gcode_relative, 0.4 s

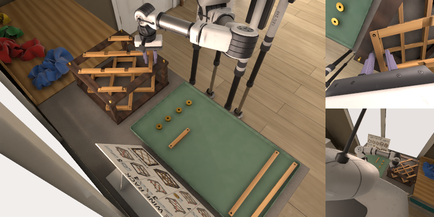R 559 -72 171, 4 4 -100, 71 -70 0, 30. Base. Camera 1024 527 934, -35 -41 -84, -72 70 -4

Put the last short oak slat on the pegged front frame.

G91 G1 X3.0 Y10.0 Z22.7 A0.0 B0.0 C-1.0 S27.1
